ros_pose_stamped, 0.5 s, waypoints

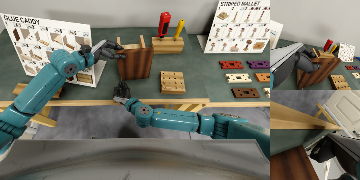R 431 69 856, 100 9 -3, -9 88 -47, 0, tips 15 38 123, 17 52 125, 7 45 63. L 494 52 994, 7 -89 -45, -100 -9 4, 11, tips 16 -34 124, 21 -60 125, 4 -61 124. Base. Head 0 62. Camera 125 0 1364, 47 0 -88, 0 -100 0
right_pose: {position: {x: 0.4314, y: 0.0689, z: 0.8561}, orientation: {x: -0.203, y: 0.687, z: -0.139, w: 0.683}}
right_gripper: {position: 0.0000}
right_thumb: {thumb_x: 0.0152, thumb_y: 0.0375, thumb_z: 0.1233}
right_index: {index_x: 0.0166, index_y: 0.0523, index_z: 0.1247}
right_middle: {middle_x: 0.0066, middle_y: 0.0453, middle_z: 0.0625}
left_pose: {position: {x: 0.4937, y: 0.0521, z: 0.9936}, orientation: {x: 0.636, y: -0.568, z: 0.376, w: 0.363}}
left_gripper: {position: 0.0113}
left_thumb: {thumb_x: 0.0156, thumb_y: -0.0340, thumb_z: 0.1236}
left_index: {index_x: 0.0210, index_y: -0.0598, index_z: 0.1251}
left_middle: {middle_x: 0.0036, middle_y: -0.0607, middle_z: 0.1242}
base: {forward: 0.0000, left: 0.0000, turn_left: 0.000}
head: {pan: 0.000, tilt: 1.084}

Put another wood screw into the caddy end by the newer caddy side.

right_pose: {position: {x: 0.4382, y: 0.0707, z: 0.8572}, orientation: {x: -0.230, y: 0.685, z: -0.114, w: 0.681}}
right_thumb: {thumb_x: 0.0157, thumb_y: 0.0429, thumb_z: 0.1216}
right_index: {index_x: 0.0174, index_y: 0.0479, index_z: 0.1232}
right_middle: {middle_x: 0.0066, middle_y: 0.0453, middle_z: 0.0624}
left_pose: {position: {x: 0.4947, y: 0.0523, z: 0.9890}, orientation: {x: 0.637, y: -0.568, z: 0.373, w: 0.363}}
left_gripper: {position: 0.0000}
left_thumb: {thumb_x: 0.0199, thumb_y: -0.0762, thumb_z: 0.0995}
left_index: {index_x: 0.0194, index_y: -0.0280, index_z: 0.1081}
left_middle: {middle_x: 0.0046, middle_y: -0.0459, middle_z: 0.1173}
base: {forward: 0.0000, left: 0.0002, turn_left: 0.000}
